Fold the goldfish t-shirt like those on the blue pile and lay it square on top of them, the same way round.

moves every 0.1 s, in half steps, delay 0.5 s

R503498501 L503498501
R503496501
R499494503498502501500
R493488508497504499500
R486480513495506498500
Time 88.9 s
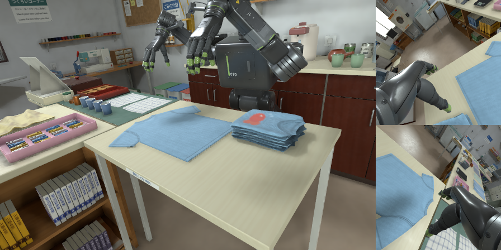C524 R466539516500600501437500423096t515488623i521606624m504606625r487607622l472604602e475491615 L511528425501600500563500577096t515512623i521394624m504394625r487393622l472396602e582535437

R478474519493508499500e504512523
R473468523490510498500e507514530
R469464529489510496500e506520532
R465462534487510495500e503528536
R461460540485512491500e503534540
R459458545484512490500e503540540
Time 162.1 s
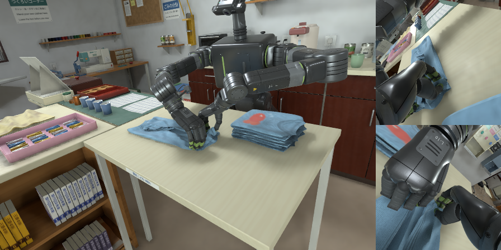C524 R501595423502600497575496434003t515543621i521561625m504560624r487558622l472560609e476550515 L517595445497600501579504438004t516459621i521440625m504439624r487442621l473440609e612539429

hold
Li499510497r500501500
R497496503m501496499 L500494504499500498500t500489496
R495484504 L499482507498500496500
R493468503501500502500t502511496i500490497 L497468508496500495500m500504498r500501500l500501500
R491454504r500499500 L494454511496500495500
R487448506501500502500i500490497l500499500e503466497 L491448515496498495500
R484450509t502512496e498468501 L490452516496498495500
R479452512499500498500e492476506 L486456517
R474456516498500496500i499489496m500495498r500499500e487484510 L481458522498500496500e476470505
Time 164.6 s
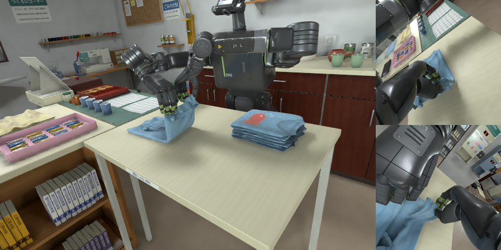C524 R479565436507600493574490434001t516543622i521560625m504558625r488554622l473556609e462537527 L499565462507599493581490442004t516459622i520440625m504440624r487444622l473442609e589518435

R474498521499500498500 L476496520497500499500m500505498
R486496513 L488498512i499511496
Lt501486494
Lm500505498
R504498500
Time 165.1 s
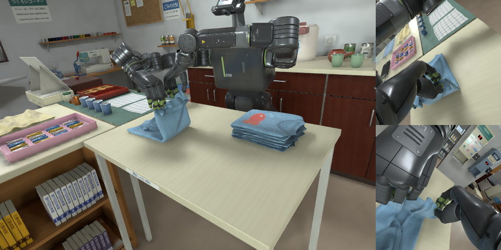C524 R468562444511599491574485434001t516543622i521560625m504558625r488554622l473556609e456537536 L488562470511599491581485443003t517459623i521441625m504441625r487446622l472444609e575514442

hold
hold
hold
R504498500
L504498500
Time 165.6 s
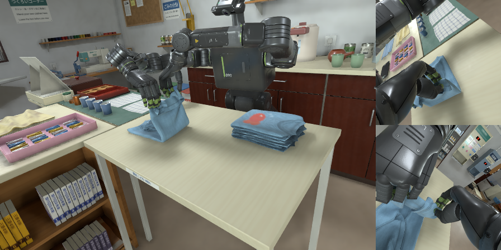C524 R465562447512599490574485434001t516543622i521560625m504558625r488554622l473556609e455538537 L485562472512599489581484443003t516459623i521441625m504441625r487446622l472444609e573514443

R504498500498500501500
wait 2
R503498501
hold
L501498502
R496500506499500498500 L496500506499498498500
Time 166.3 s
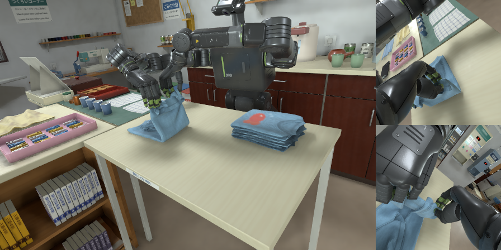C524 R466562446512599490574485434001t516543622i521560625m504558625r488554622l473556609e455538537 L486562472511599489581485443003t516459623i521441625m504441625r487446622l472444609e573514443

R488502512 L488502512
R479506521499500498500 L480506518499500498500
R474510525498500496500 L473508523497500497500e466498522
R470514527497500497500 L471512524497498497500e461496526
R471512524497500497500 L472512526497498497500
R473514523498500496500 L473514523
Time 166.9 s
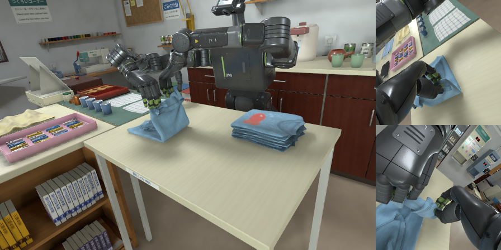C524 R465562447512599490574484434001t516543622i521560625m504558625r488554622l473556609e455538537 L485562473512599489581484444003t516459623i521441625m504441625r487446622l472444609e573514443

R475516522498500496500 L473514523497498497500
R475518522e491508519 L474518521
R478518523499500498500 L477520522
R477520522499500498500 L479522521497500499500
R478524519497500499500 L479524521497498499500e468532517
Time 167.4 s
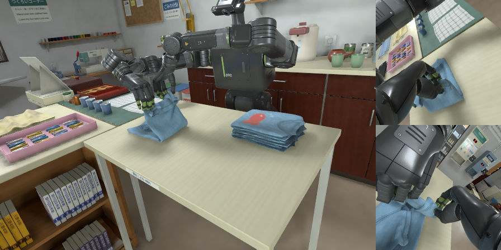C524 R457566453515598487573481435001t516543622i521560625m504558625r488554622l473556609e451541543 L477566479515598487581480445003t516459623i521441625m504441625r487446622l472444609e564513449

R476524520497500499500 L479526521e467538515
R478526519499500498500 L480526520499498498500e470540516
R481528517499500498500 L482526519e471538518
R481526517 L480526520497500499500e473542519
R482528515499500498500 L481528517
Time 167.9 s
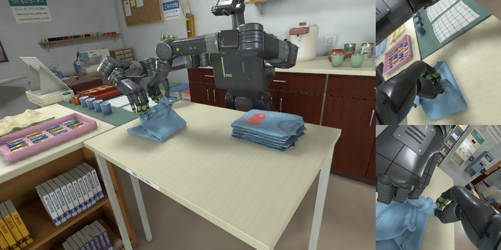C524 R451571458517598486573478435001t516543622i521560625m504558625r488554622l473556609e449545548 L470571484517597485581477446003t516460623i521441625m504441625r487446622l472444609e556516455

R484526514499500498500 L482528515497498499500
R486526513 L483526512
R486526513 L486526513
R490522511499500498500 L492522510500498500500
R494516507 L494518507
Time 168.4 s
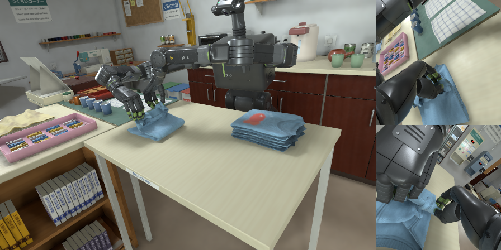C524 R444579463519597485572476435001t516543622i521560625m504558625r488554622l473556609e448549551 L464579489519597484581475447003t516460623i521441625m504441625r487446622l472444609e548526459

R499506503 L497508503
R503500501 L501500502498500501500
hold
hold
L503498501
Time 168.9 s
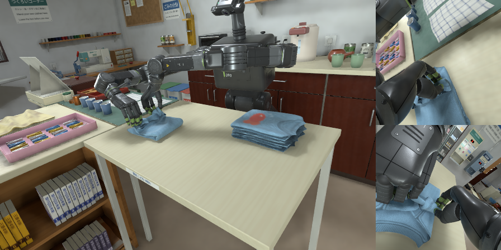C524 R440586466520597484572474435001t516543622i521560625m504558625r488554622l473556609e448552553 L460586492520597484582474449003t516460623i521441625m504441625r487446622l472444609e544531464

L503498501501500502500
R507500501503500507500 L502502504505502506500
R509502500508500512500 L502504504509504511500r500501500
R508504503512500517500t501508497i500491497m500496499r500501500l500501500 L502506505513502514500t500490496i500509497m500504498r500499500l500499500
R504504505513500518500t500498500i500496499m500500499r500504500l499505500 L500504504515500518500t499499500i500503499m500501500r500496500l500495500
R501504511516500521500t500486502i500504500m500507500r500508500l500509500 L496502506516500521500t499511502i500494500m500494501r500489500l499489500
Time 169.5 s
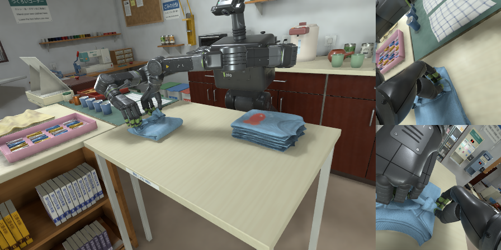C524 R440587466520597484572474435001t516543622i521560625m504558625r488554622l473556609e448553553 L459587492520596483582474449003t516460623i521441625m504441625r487446622l472444609e543532464

R499502512517500523500t499490502i500501500m500503500r500506500l500506500 L494502507517500523500t499508502i500498500m500498500r500494500l500494500
R495500513516500521500t500486502i500507500m500507501r500509500l500508500e498474496 L492502510516500521500t499513501i500492500m500492500r500491500l500492500e520526480
R493498514515500519500t500495501i500502500m500502501r500504500l500503500 L490502511515500519500t500504500i500499500m500499500r500499500l501499500e513524485
R488496517512500517500t500493500i500507500m500507500r500508500l500508500 L486498513512500517500t500506500i500494500m500494500r500494500l500494500
R488496517510500513500t500494500i500507500m500507500r500507500l500507500 L484498514510500513500t500506500i500494500m500494500r500493500l500493500
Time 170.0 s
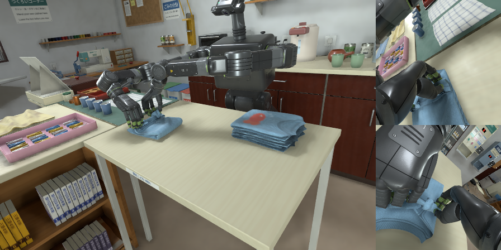C524 R440589467508599493574489434003t515540623i521560625m504558624r488556622l472559609e447551553 L458589494508599493584489446005t516461623i521441625m504441625r487443622l472441609e547536459

R481498517507500510500t500495500i500506500 L481496515507500510500t500506500l500493500
R481498517 L479500516505500506500
R480500520502500504500 L478500519
R479502521 L479502521
R478502519500500500500 L480502520
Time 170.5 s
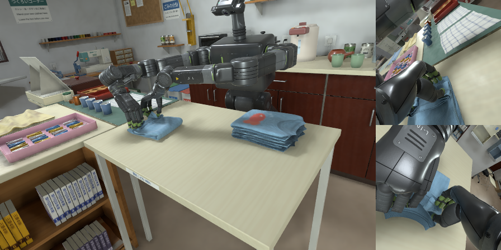C524 R437589471491599506574511434026t515526625i521567625m504567625r487567622l472569609e447546553 L454589497491599506584511446024t515473624i521434625m504434625r487434622l472432609e551542454

R480500518 L481502517
R482498515 L483498516
R485494516 L485494516
R491480513499500498500 L490480511
R493462510t500499500i500501500m500501500r500501500l500502500 L494464507497500497500t500501500i500499500m500499500r500499500l500498500
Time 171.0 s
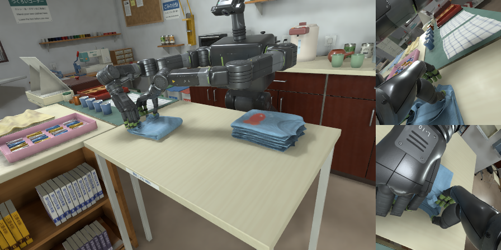C524 R430590476487599509574516434034t515522625i521572625m504572625r487572622l472574609e446545555 L448590502488599509583515447034t515478624i521429625m504429625r487428622l472426609e547545458

R503446501496500495500 L504448500495500494500e490460516
R515438493493500490500t500498500m500501500r500502500 L516440493493500490500t500502500i500498500m500498500e495450509
R529440482491500489500t500497500i500503500m500503500r500503500l500503500 L528440480491500491500t500503500i500497500m500497500r500497500l500497500
R538448472491500491500 L538448472491500491500
R529468478495500494500 L529466478494500492500
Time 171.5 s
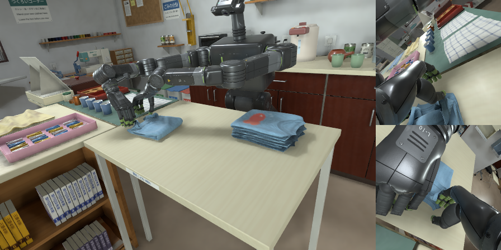C524 R426588480488599508574514434034t515522625i521572625m504572625r487572622l472574609e445545557 L443588505488599509583515446034t515478624i521429625m504429625r487428622l472426609e543545464

R516486491
L503496501
hold
hold
hold
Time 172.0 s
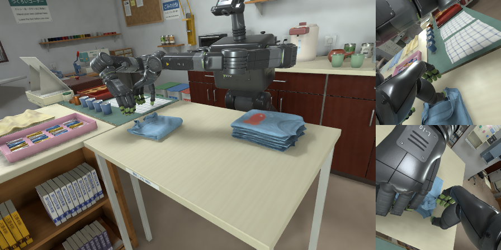C524 R431574476496600502575504434040t515519625i521575625m504575625r487575622l472577609e446541555 L449575501496600502584504446040t514481624i521426625m504425625r487425622l472423609e544534463

R515496493498498496500t500503500i500499500m500499500r500499500 L517496484497502499500t501498500i500501500m500502500r500502500
R528496485496496495500t500506500i500495500m500495500r500495500l500494500e503500492 L528496465496504495500t501497500m500501500r500507500l500506500
R546508470t500506500l500491500e505504487 L540506449t501491499i500505499m501503499l500507500
R556520459499500498500t500508500i500493500m500493500r500493500l500489500e508512479 L548522441t500496500i500505500m500505500l500503500
R553534463t500505500i500490500m500495500r500495500l500495500e508520479 L554536440t500492500i500509500m500510500r500506499l500505500
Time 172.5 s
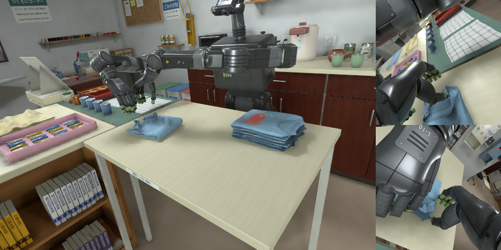C524 R432574475497600501575503433041t515519625i521575625m504575625r487575622l472578609e446540555 L449574501497600501584503446041t514481624i521425625m504425625r487424622l472422609e544533463

R540540471t500505500i500493500m500493500r500495500l500494500 L556542444t500501500i500499500m500500501r500502500l500503500
R528542480t500505500i500495500r500495500l500495500 L544544462t500492498i500503499m500501499r500503500l500506500
R525544487i500496500m500495500r500495500 L528544480t500498500i500504500m500504500r500504500
R513534494t500501500i500499500m500499500r500495500 L511534495i500507501m500506500r500506500l500506500
R500522504t501506498i500496499m500498499 L496522506t500500501i500503500l500505500
